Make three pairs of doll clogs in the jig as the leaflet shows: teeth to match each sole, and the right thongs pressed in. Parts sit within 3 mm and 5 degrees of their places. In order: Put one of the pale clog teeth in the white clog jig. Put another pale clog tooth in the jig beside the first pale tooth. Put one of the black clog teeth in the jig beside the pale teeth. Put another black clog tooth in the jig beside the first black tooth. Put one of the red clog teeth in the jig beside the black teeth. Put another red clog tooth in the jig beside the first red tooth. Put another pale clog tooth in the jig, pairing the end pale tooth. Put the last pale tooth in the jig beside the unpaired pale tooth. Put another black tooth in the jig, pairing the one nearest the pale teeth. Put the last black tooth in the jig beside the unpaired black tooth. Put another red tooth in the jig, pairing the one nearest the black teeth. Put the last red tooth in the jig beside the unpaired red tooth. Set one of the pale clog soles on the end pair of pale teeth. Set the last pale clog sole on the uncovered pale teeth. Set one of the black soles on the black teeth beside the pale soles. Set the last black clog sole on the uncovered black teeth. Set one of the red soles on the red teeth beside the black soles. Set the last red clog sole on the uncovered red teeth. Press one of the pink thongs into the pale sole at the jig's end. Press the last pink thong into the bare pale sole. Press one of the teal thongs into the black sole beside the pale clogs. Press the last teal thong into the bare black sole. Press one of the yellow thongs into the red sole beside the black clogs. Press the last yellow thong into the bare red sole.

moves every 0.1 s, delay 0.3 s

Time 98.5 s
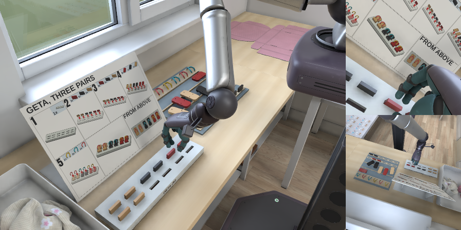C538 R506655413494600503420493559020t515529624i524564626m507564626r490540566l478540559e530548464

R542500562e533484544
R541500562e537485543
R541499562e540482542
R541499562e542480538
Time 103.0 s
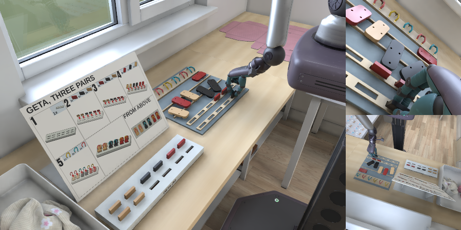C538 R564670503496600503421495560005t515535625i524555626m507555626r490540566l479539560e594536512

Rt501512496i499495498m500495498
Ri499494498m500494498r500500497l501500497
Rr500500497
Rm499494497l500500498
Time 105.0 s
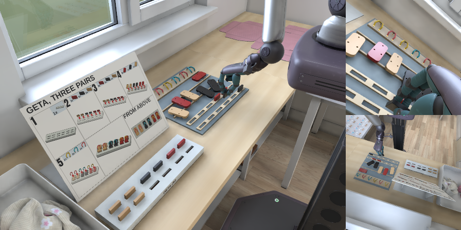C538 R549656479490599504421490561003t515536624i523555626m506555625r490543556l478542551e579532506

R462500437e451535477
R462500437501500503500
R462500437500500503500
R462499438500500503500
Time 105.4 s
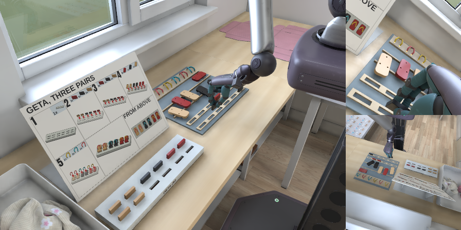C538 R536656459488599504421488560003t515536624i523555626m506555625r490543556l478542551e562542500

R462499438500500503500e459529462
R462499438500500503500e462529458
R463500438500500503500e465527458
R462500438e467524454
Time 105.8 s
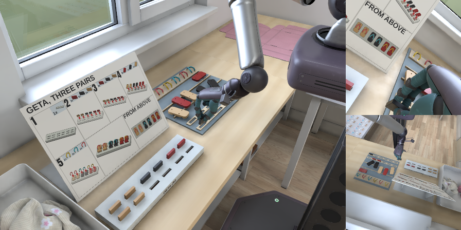C538 R523656439485599505422485560003t515536624i523555626m506555625r490543556l478542551e547553489

R462500438500500503500e470523452
R462499438500500503500e472519449
R463499439500500503500e475516449
R462499439500499503500e478514448
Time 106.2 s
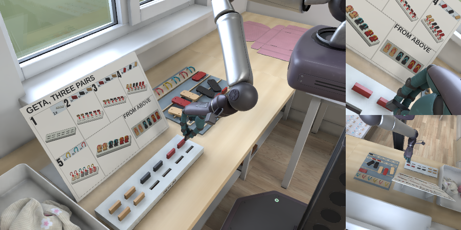C538 R510656418482598505422483560003t515536624i523555626m506555625r490543556l478542551e536561474

R463499440500499503500e482515448
R465500443
R471504452500500503500
R479509464500500503500
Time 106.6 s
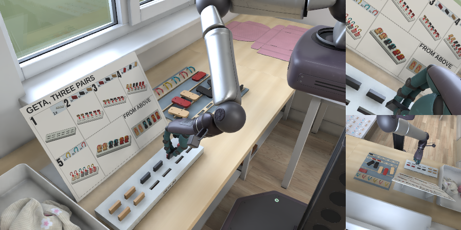C538 R499656401480598505422481560003t515536624i523555626m506555625r490543556l478542551e530565461

R487516476500500503500t500511497m500495498
R493520487
R497518494
R500512498
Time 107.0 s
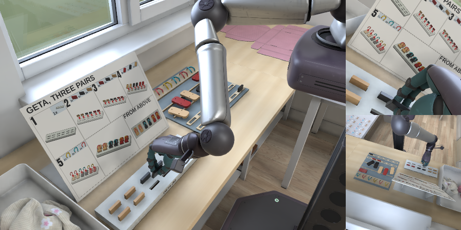C538 R489658385477597506423478560003t515536624i523555626m506555625r490543556l478542551e526570446

hold
hold
hold
hold
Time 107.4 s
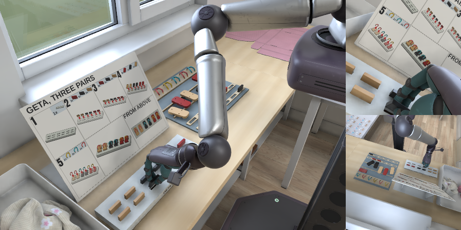C538 R487664383476597506423477560003t514536624i523555625m506555625r490543556l478542551e526573440

hold
hold
R502498501
hold
hold
R501499501
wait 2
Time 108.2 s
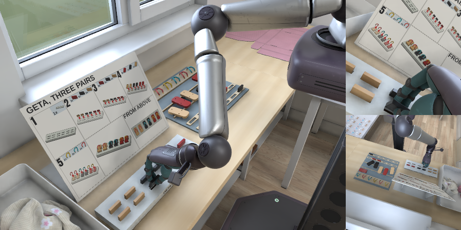C538 R488664383476597505423477560003t514536624i523555625m506555625r490543556l478542551e526574441

R501501501499501500500
R500503501498501499500
R501505501
R501504501
R503503501
R504501500
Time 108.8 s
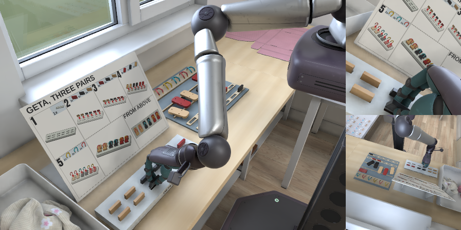C538 R487665383477597504423479561003t514536624i523555625m506555625r490543556l478542551e526574441

R505501500
R505500500499500499500
R504500501498500497500
R502500502497500495500e502500511
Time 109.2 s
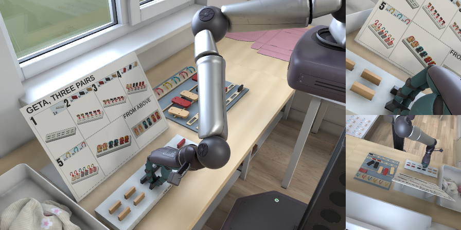C538 R488666383477597504423479561003t514536624i523555626m506555625r490543556l478542551e526575441

R499501503497499492500
R497502502498499490500
R496503501499500488500
R495503500501500488500
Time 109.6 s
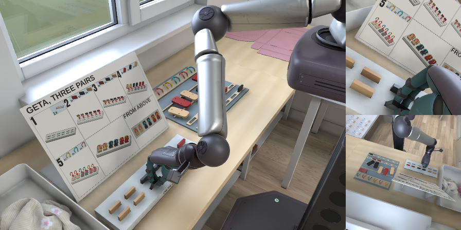C538 R489666384481598502422484561004t514536624i523555625m507555625r490543556l478542551e526575444

R496503499502500490500
R497502498502500492500
hold
hold
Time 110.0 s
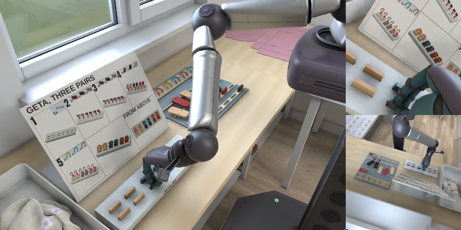C538 R487667384494600502421494561004t514536625i523555625m507555625r490543556l478542551e526574444

R501500500
hold
hold
Rt500505499i500497499m500497499
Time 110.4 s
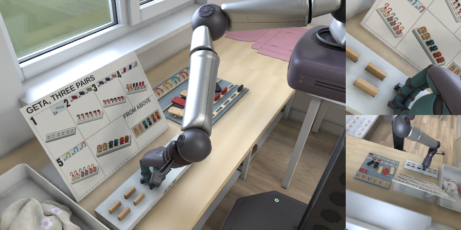C538 R487668383498600503421497561003t514536624i523555625m507555625r490543556l478542551e526574443

R501499500t501500500i500499500m500499500
Rt500498500i500502500m500502500
R501497500t500496500i500504500m500505500
R502487501t500494499i500509500m500508499r500499502l500499501
R505476505t500499500i500503500m500502500r500498503l500500503
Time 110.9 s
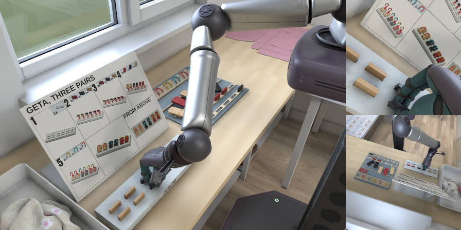C538 R487667383498600503421497561005t514535625i524555626m507556626r490543556l478542551e526574443

R513468519t501497500i500505500m500504500r500498506l501498505e502482525
R523467534r500499504l500499503e506478539
R532477548l501498504e512481550
R538487557r500500502e517484554
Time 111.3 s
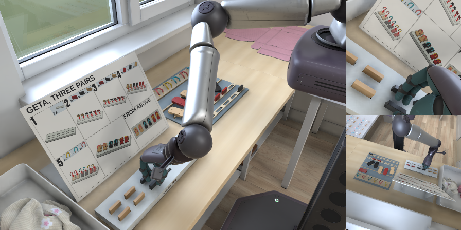C538 R487663384498600503421497561015t514531624i524561626m507561625r490541558l478541553e526572444

R540495560l501499503e521487553
R541499560501500500500r500500502e524488553
R541499560r500500502l500500502e527487551
R542499560r500500502e531485552
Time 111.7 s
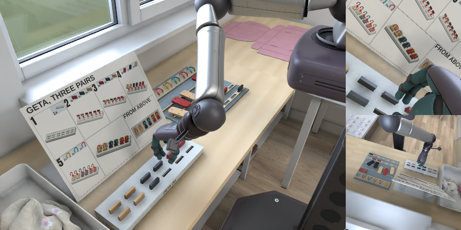C538 R497656399498600503421497561019t515530625i524564626m507564625r490540562l478539557e529565459

R542499561500500500500r500500502e534482549
R542499561e538481548
R541500560e540479545
R541499560e544477543
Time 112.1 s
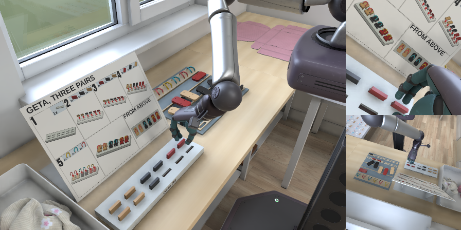C538 R512656421497600503421496561019t515529625i524564626m507564625r490540565l478539560e540559480

R542499561500500500500e547473540
R543499561e551473537
R543499561e554470534
R542500561e558470531
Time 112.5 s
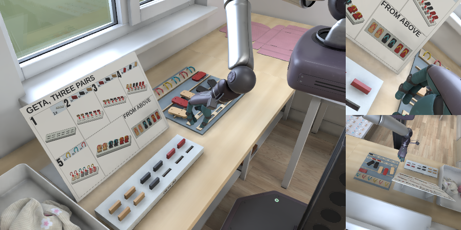C538 R525656441497600503421496561019t515529625i524564626m507564625r490540566l478539560e554552495

R542500561
R542500561
R542499561
R542499561e562468511
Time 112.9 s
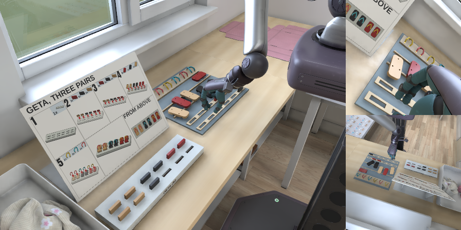C538 R536656459497600503421496561019t515529625i524564626m507564625r490540566l478539560e567545504

R541499561500500501500
R541499560
R541499560
R541499560
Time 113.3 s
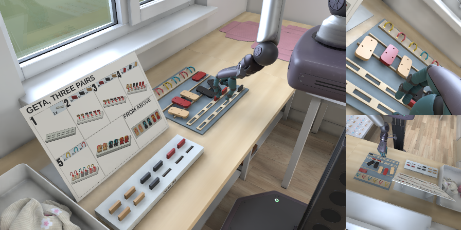C538 R550656479497600503421496561019t515529625i524564626m507564625r490540566l478539560e587534510

R540500559e556484494
R538503555e553491494
R531509545e544503497
R523516534
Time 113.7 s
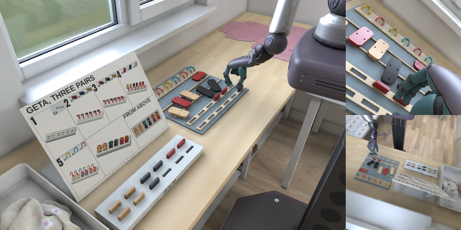C538 R562656499496600503421495561019t515529625i524564626m507564625r490540566l478539560e607525510

R513521520
R507523510
R503518503
hold
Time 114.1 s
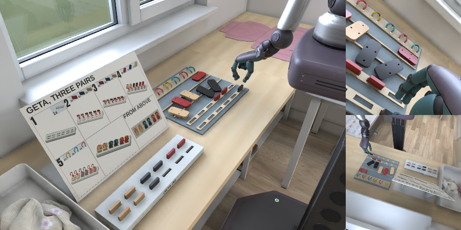C538 R573660515496600503421495561019t515529625i524564626m507564625r490540566l478539560e623526510

hold
hold
hold
hold
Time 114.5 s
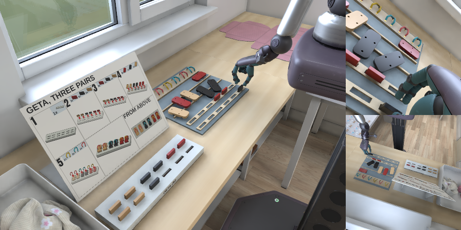C538 R573665516496600503421495561019t515529625i524564626m507564625r490540566l478539560e624531511

hold
R499499498
hold
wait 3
R501505498
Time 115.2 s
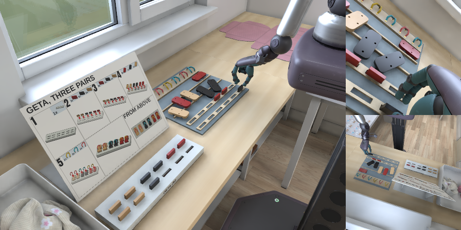C538 R573665515496600503421495561019t515529625i524564626m507564625r490540566l478539560e623531511

R501511498501500500500
R501515498
R501514499
R501509499
hold
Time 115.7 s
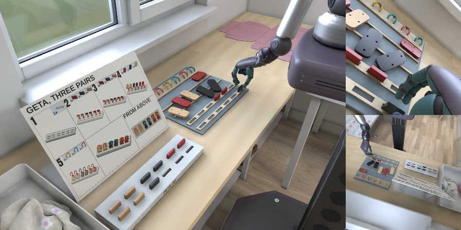C538 R573667515496600503421495561019t515529625i524564626m507564625r490540566l478539560e623534512

hold
R500500499t500506500i500494500m500495500
hold
Rt500506500i500494500m500495500
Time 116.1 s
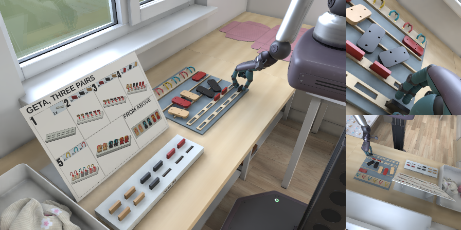C538 R573670515496600503421495561019t515529625i524564626m507564625r490540566l478539560e623536512

Rt500506500i500494500m500494500
Rt500505500i500494500m500495500
Rt500501500i500493500m500494500
Rt500505498i499498499m499499499
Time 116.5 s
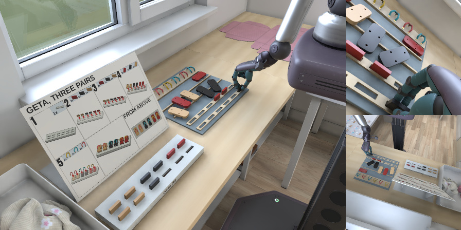C538 R573670515496600504421495561007t515536625i524557626m507558626r490540566l478539560e623536512

Rt501510496i499497497m499498497r500500498l501500498
Rt502515495i498495497m499497497r500500497
Rl501500497
Rt502512496i498494497m500495498r500500497
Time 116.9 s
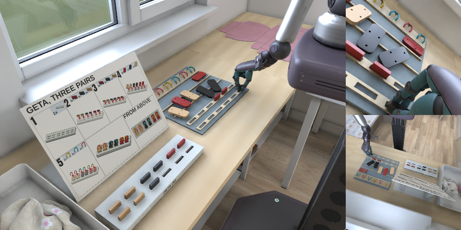C538 R573670515496600503421495561004t515536625i524555627m506556625r490540566l478539559e623536512

Rt501511496r500500497l501500497
Ri499493497
Rr500500497l500501498
Rl500500498
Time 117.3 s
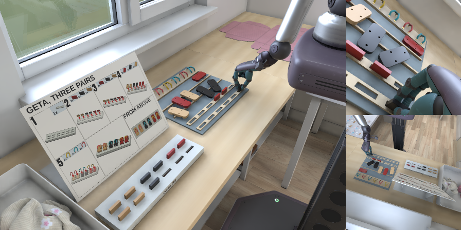C538 R573670515496600503421495561003t515538624i523556626m506556625r490540562l479539556e623536512

hold
Rr500501497l500501498
R500493499
R500480499500500501500
R496467492500500502500r500501499l500501499
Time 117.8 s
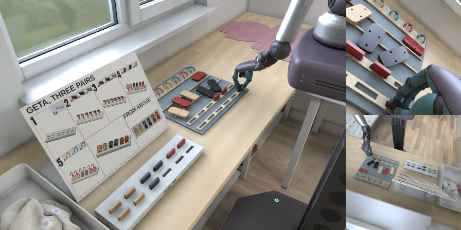C538 R573670515496600504421495561003t515537624i524555626m506556625r490540559l479540554e623536512

R488459480500500503500
R477464464500500503500
R468476451500500503500r500501499e472492500
R464489442500500503500
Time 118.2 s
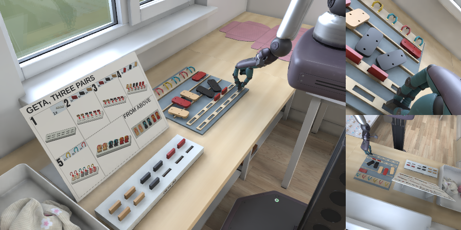C538 R573663514495600503421494561003t515537624i524555625m506556625r490541557l478541552e623529510

R462497438
R462500437500500502500
R462501437500500502500
R462500437500500502500e449539504
